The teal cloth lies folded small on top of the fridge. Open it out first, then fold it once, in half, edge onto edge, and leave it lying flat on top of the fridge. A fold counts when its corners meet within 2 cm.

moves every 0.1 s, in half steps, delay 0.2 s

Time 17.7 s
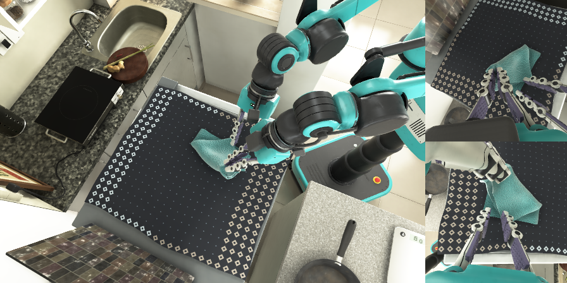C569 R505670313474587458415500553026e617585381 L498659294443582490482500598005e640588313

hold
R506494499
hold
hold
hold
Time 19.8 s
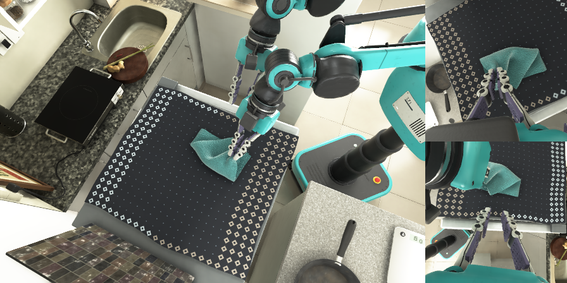C569 R505659341474587458415500553026e623578392 L501670306466586462422497562005e629599324

R504494505 L506524501
L504514500
L503512499501500498510
L503512499501500498509
hold
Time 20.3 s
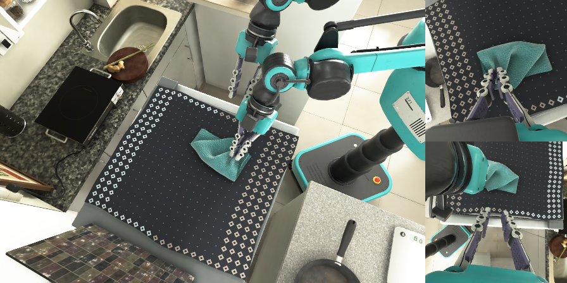C569 R505658343473587458415500553026e624578393 L502676308467586461420496560005e628600325

hold
hold
L501504498
L501504498501500498508
hold
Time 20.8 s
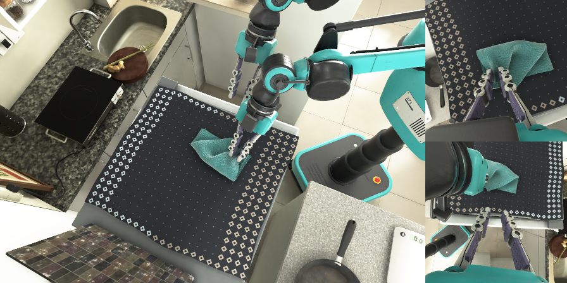C569 R505658343474587458415500553026e623578393 L502676308467586461420496559014e628600325

hold
hold
hold
hold
hold
hold
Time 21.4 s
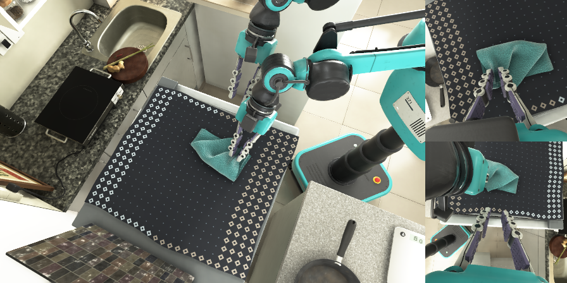C569 R505658343474587458415500553026e623578393 L502676308468586461419497559022e628601325

L503504499500502500506
hold
hold
hold
L503500499501500498490
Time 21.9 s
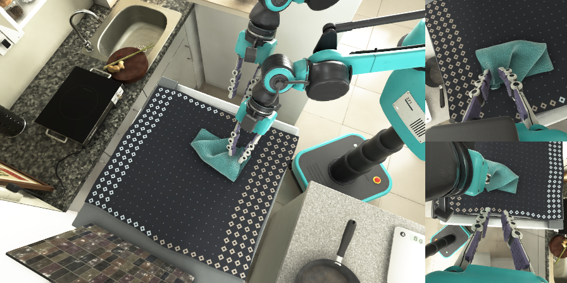C569 R505658343474587458415500553026e623578393 L502677308467586461420497560028e628601325

L503498499501500498490
L503498499501500498490
L503498499502500501490
L502500497502500501490
L502500497500500500491
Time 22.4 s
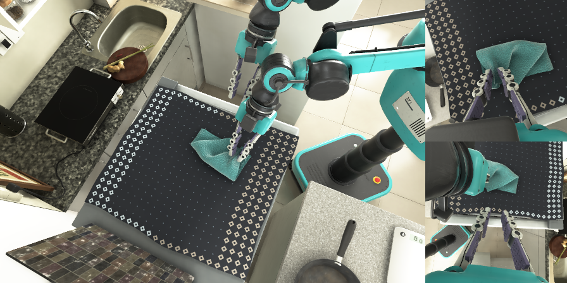C569 R505658343474587458415500553026e624578393 L502676308468586461420497559016e628601325

L502502497500500500494
hold
hold
hold
hold
hold
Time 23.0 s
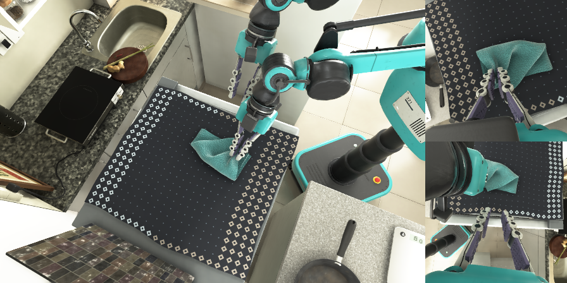C569 R505658343474587458415500553026e623578393 L502676308467586461420496559008e628600325

hold
L497476486499506497500
L492450476498510496500
L485432464496512495500
L482428458496514495500
L477434450496514500500
L473440445493516503500
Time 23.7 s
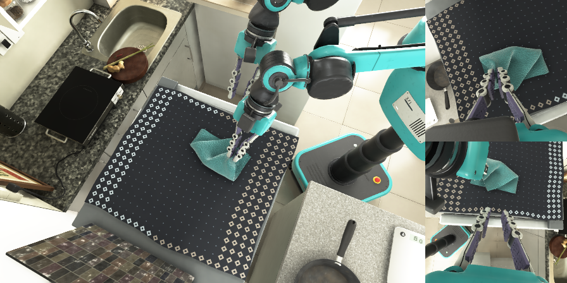C569 R504658343474587458415500553026e624578393 L500668303467586462423499564007e628601323

L467448439494516506500
L467456437494516506500
L475470454495512504500
L489482472
hold
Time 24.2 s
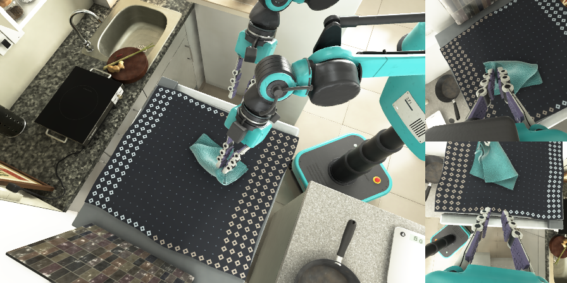C569 R505658343474587458415500553026e624578393 L493658292462585463430500572007e625604318

hold
hold
L504496500499500502500
L503498499
hold
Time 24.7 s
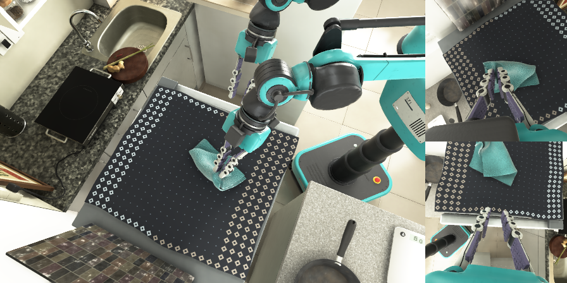C569 R505658343474587458415500553026e624578393 L492657291461584462431500573007e625604318

hold
hold
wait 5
R479506470500498500481
R452516441
R430526416
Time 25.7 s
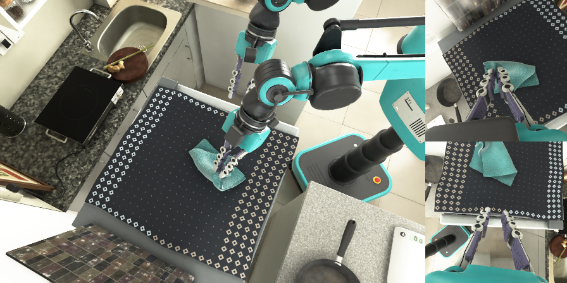C569 R505658343474587458415500553026e624578393 L492657291461584462431500572007e625604318

R422530409
R427530409
R434530416
R449534430
R461540445
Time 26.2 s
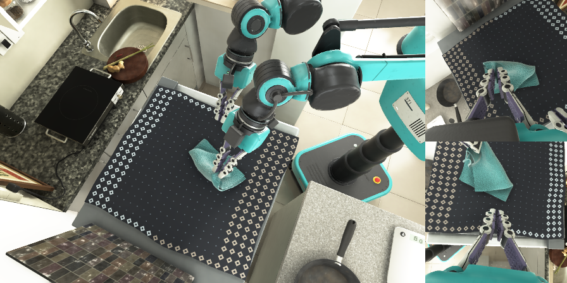C569 R491663328475587458415501552004e609590386 L492658291461584462431500572007e625604318

R473546457
R480548464
R489540476
R496530488
R502518497
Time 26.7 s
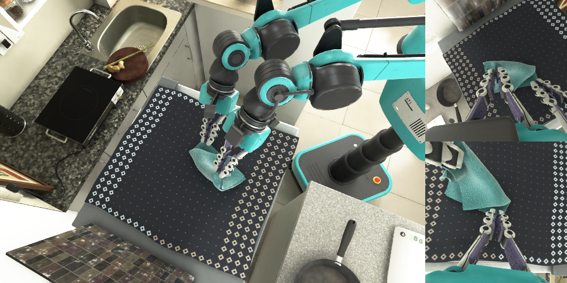C569 R482673317474587458415500552004e599603379 L492657291461584462431500572007e626604318

R504510500
R504504500
hold
hold
hold
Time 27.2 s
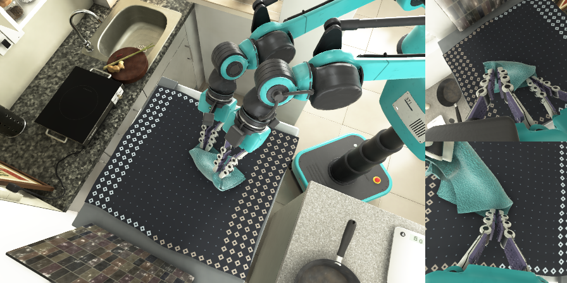C569 R481678315474587457415500552004e598605378 L492657291461584462431500572007e626604318

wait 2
R503498499
L500496496499502502500
L487496475497510505500
R503498499 L471496451491518511500
L460498432489522514500
L456502427487524518500
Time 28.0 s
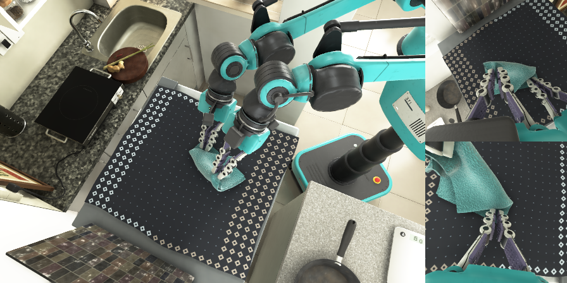C569 R481678315474587457415500552004e598605378 L490657288457582462434500575007e625604317

L457514429486524519500
L461524431487524520500
L465536438487524520500
L469546440488522519500
L474556448489520517500
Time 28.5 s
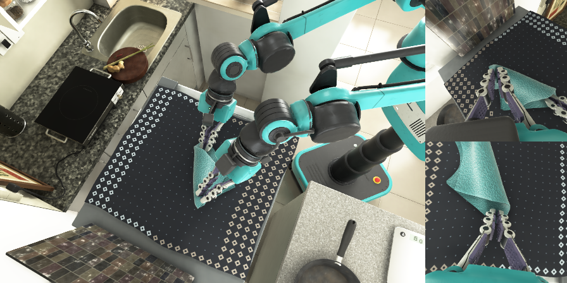C569 R481678315474587457415500552004e598605378 L481660275443573464446500584007e625605312

L479560454492516514500
L488544471495510511500
L496522483
L502506497499502502500
hold
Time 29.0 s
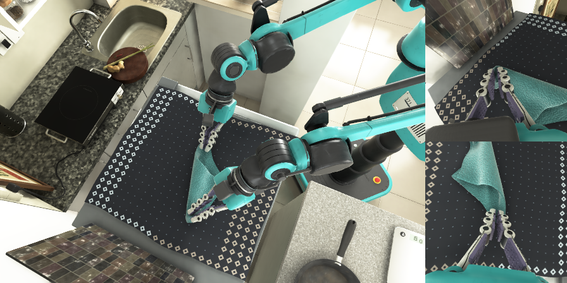C569 R481678315474587457415500552004e598605378 L475672266431564467457500590007e623609306

hold
L502496501
hold
hold
R520476517500500500522 L514466508507498507500
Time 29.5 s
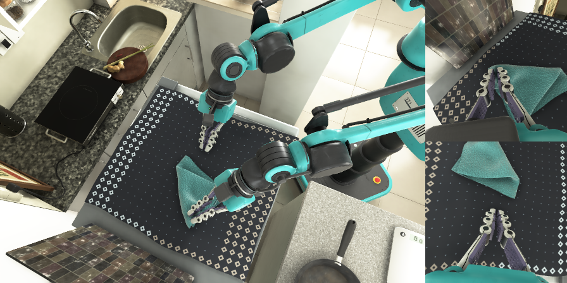C569 R481678315474587457415500552004e598605378 L475672266431564467457500590007e623609306

R533456535 L524434515514494511500
R546438550 L534408521520492517500
R553432555 L539400524520490517500
R555438556 L535398524520490517500
R555446556 L527398521521488515500
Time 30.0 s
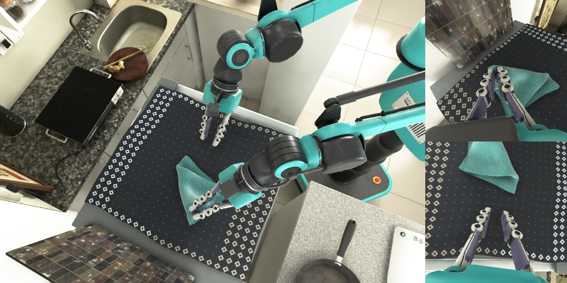C569 R487670322474587457415500552026e604596382 L479660268427562470454489588007e630599307

R557456557 L519396522520488513500
R563462558 L517392522521486511500
R569466560 L518388523520484510500
R572466562500500500500 L520386524520484510500
R571466563 L520386524519484512500
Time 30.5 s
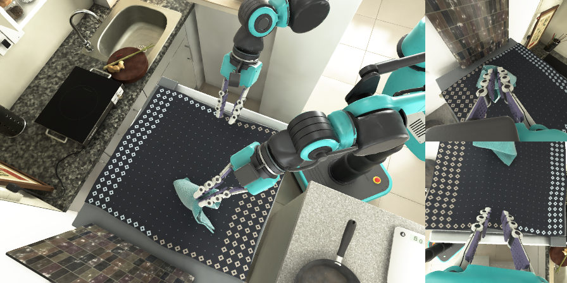C569 R499662333474587457415500552026e617583389 L484639273425560472448472580007e638591309

R567468559 L518394523519484512500
R548478540 L512424515514488508500
hold
L503486499
R501498498
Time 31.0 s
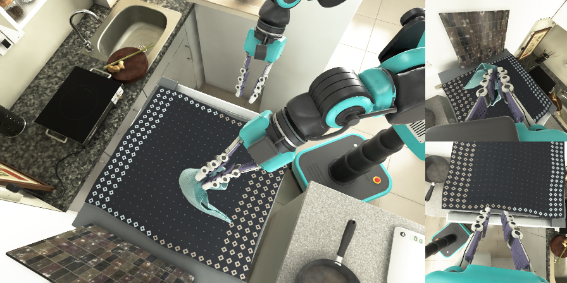C569 R510656344473586457415500553026e628576394 L487621277424559472442460571007e641587311

hold
hold
hold
hold
R504494500 L506496501
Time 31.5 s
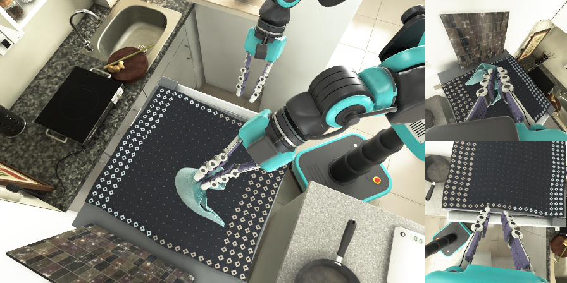C569 R510656344474587457415500553026e629575394 L486620277424559472442460571007e641587311

L506496501
R504496500
hold
hold
hold
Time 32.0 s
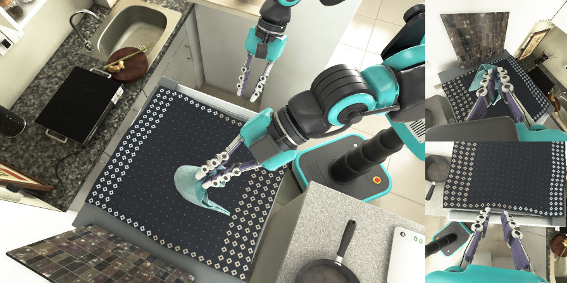C569 R511656344474587457415500553026e629575394 L487620277424559472442460571007e642587311

R503496499
hold
hold
hold
hold
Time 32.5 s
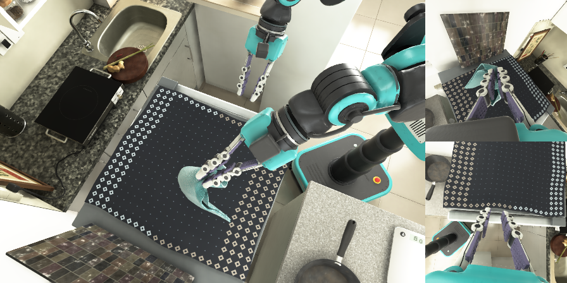C569 R511656344474587457415500553026e629575394 L487620277424559472442460571007e642587311

hold
hold
hold
hold
hold
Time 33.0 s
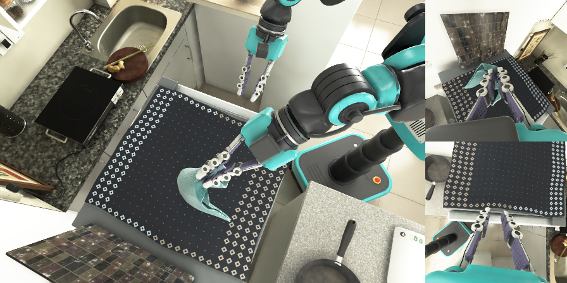C569 R511656344474587457415500553026e629575394 L487620277424559472442460571007e642587311

hold
hold
hold
hold
hold
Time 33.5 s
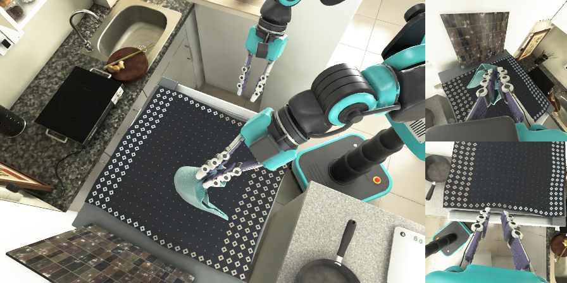C569 R511656344474587457415500553026e629575394 L487620277424559472442460571007e642587311

hold
hold
hold
hold
hold
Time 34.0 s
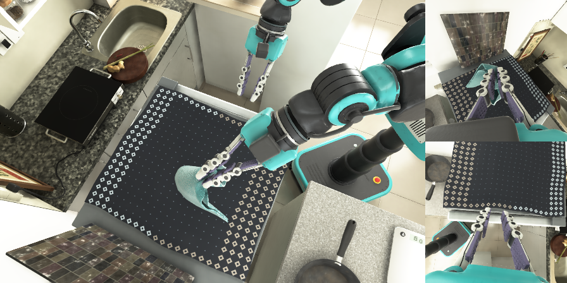C569 R511656344474587457415500553026e629575394 L487620277424559472442460571007e642587311

hold
hold
hold
hold
hold
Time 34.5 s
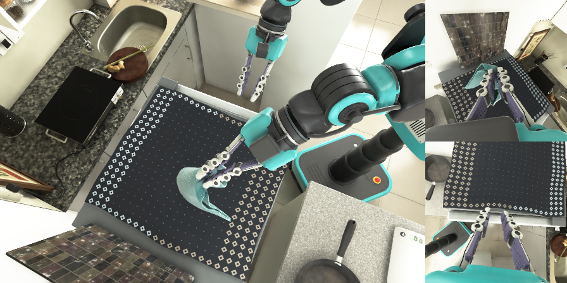C569 R511656344474587457415500553026e629575394 L487620277424559472442460571007e642587311

hold
hold
hold
hold
hold
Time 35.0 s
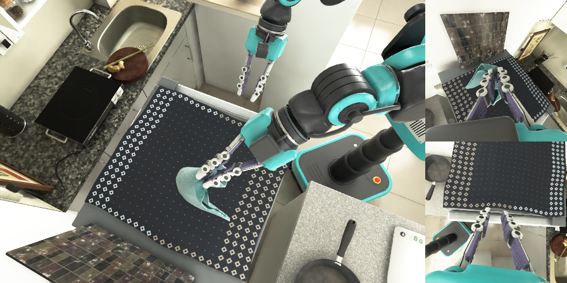C569 R511656344474587457415500553026e629575394 L487620277424559472442460571007e642587311

R509492520 L518500532503500495500
R513488539 L531504564505500492500
R519486557 L541506592506500487500
R521484565 L545506601504500486500
R521486565 L544506603505500484500
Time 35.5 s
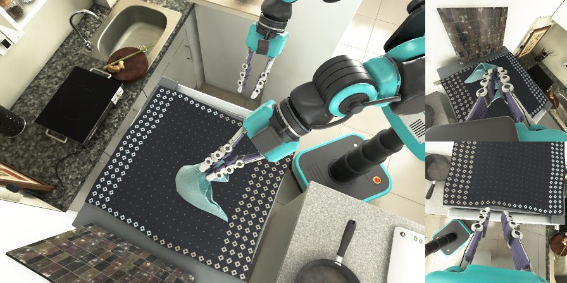C569 R512655349474587458415500553026e631574396 L490621285427562473441461570007e645584314

R518486561 L542508599508500484500
R517488556 L540510594508498484500
R517486553 L540510591508500484500
R517488548 L539510585506500487500
R514488542 L536508582505500489500
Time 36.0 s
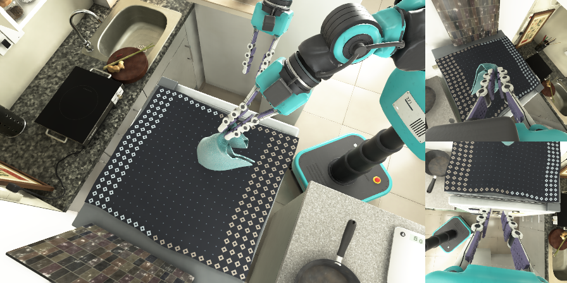C569 R515653362474586457415500552026e636572400 L499624306434571475437465569007e649581320

R512490534 L532510574505500489500
R511490528 L529510570505500489500
R508492524 L527510566505500489500
R510492522 L526510561504500490500
R508492517 L520504543
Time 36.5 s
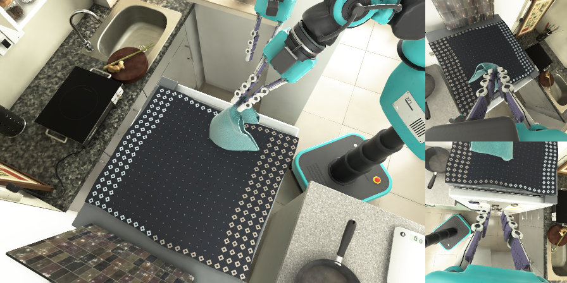C569 R518652369474586457415500553026e638571402 L505626322440577478434468568007e651580325

L514502523
hold
hold
hold
hold
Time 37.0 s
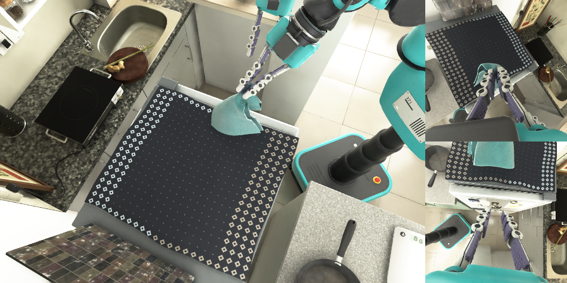C569 R518651372474587457415500553026e639571402 L507628328442578478433469568007e651580326

hold
hold
R502498497 L502496497
hold
hold
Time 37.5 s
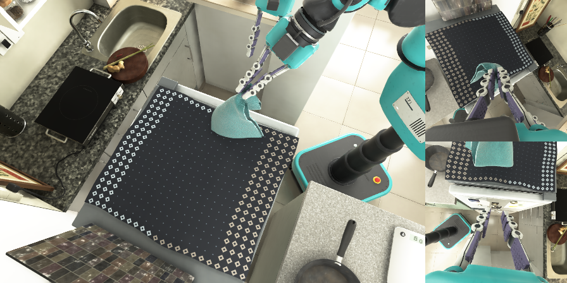C569 R518651372474587457415500553026e639571402 L507628328442579479433469568007e651580326

hold
hold
hold
hold
hold
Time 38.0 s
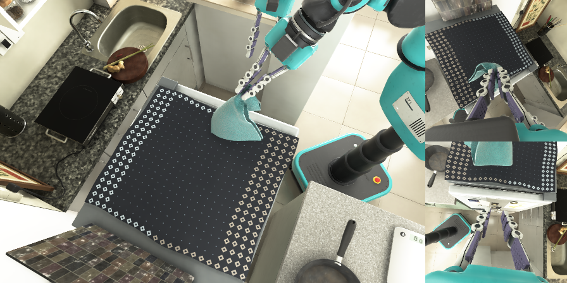C569 R518651371474587457415500553026e639571402 L507628328442579479433469568007e651580326

R503496499
hold
hold
hold
hold
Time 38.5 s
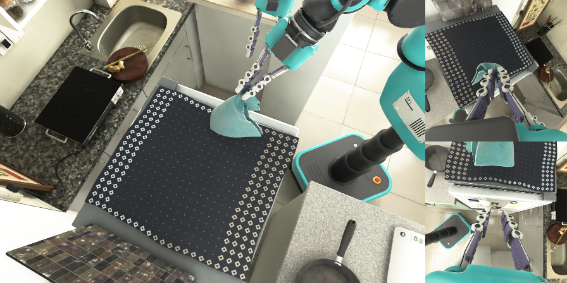C569 R518651372474587457415500553026e639571402 L507628328442579479433469568007e651580326

hold
hold
L501516491501498498500
L497534482
L494546472502500497500
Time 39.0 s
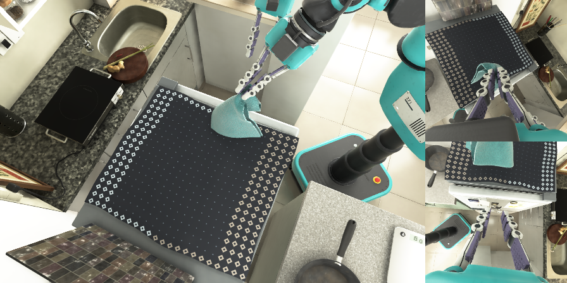C569 R518651372474587457415500553026e639571402 L507628328442579479433469568007e651580326

L491544466
L488534459502500497500
L485524453
L484518450
L482516446
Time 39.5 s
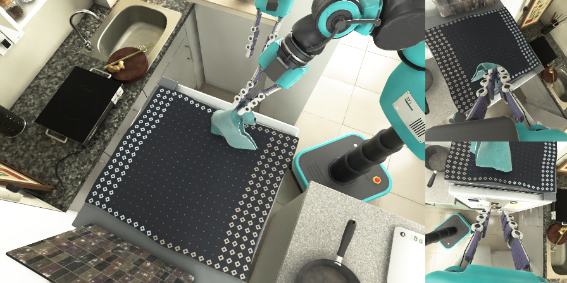C569 R518651372474587457415500553026e639571402 L504637322444580479432470567007e648582325

L482514446501500498500
L482514446
L480516445
L478520444
L477528439499500502500
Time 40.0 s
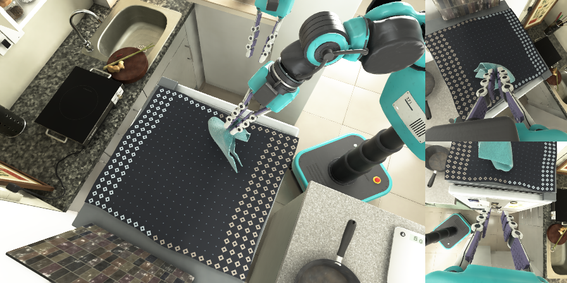C569 R518651372474587457415500553026e639571402 L499641310445581480432470567007e642586321

L478536437498500503500
L476542433497500505500
L477544431497498505500
L475544430499498506500
L476546433499500506500
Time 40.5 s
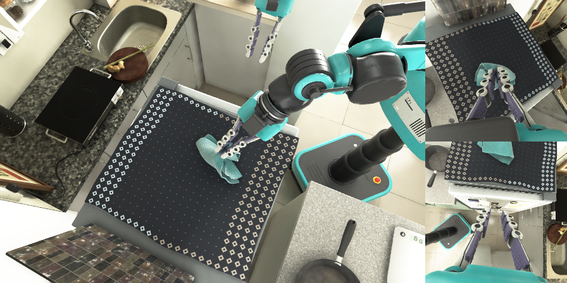C569 R518651372474587457415500553026e639571402 L493649297443579479433470568007e637591316

L478550437499500506500
L482552442499500506500
L485556446497500505500
L485558448497500505500
L484560450499500506500
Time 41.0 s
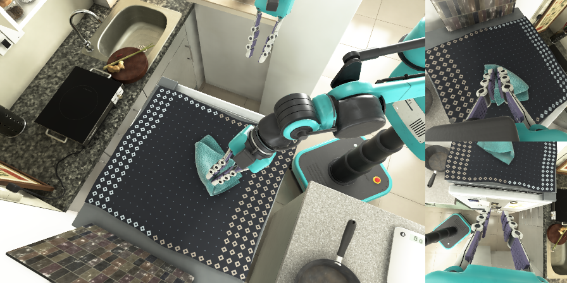C569 R518651372474587457415500553026e639571402 L487661284440577478434468568007e632596311

L485556453499498506500
L491538466
L497518482
hold
hold
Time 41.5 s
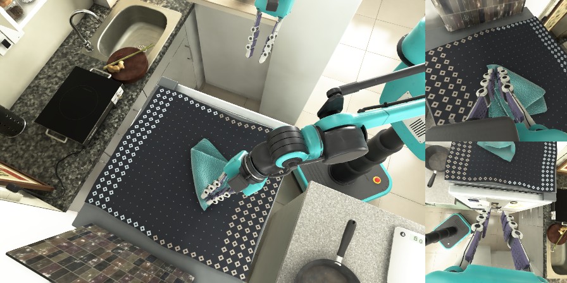C569 R518651371474587457415500553026e639571402 L484671276437574477435467568007e628601308

hold
hold
R498502458500500500480 L502498497496512500500
R493508420 L502496497490524501500
R490512388500498500500 L503496495487534501500
